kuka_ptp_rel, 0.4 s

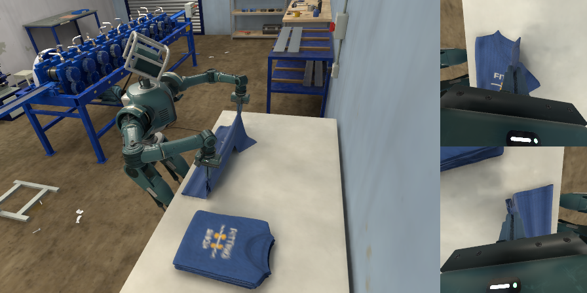R joints 102 60 -102 101 -81 92 -49, 441 -309 950, -9 0 -100, -100 1 9, 4. L joints 77 59 -69 100 88 -105 -50, 445 313 946, -10 1 -100, 100 0 -10, 4. Torso joints 360. Base. Camera 823 -1233 1817, -26 77 -58, 96 27 -7

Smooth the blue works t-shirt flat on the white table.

R: PTP_REL {A1 4.34, A2 4.45, A3 2.52, A4 7.29, A5 4.18, A6 6.66, A7 3.82}
R: GRIP(0.8)
L: PTP_REL {A1 2.94, A2 4.66, A3 2.53, A4 7.74, A5 6.52, A6 -4.80, A7 4.61}
L: GRIP(0.0)
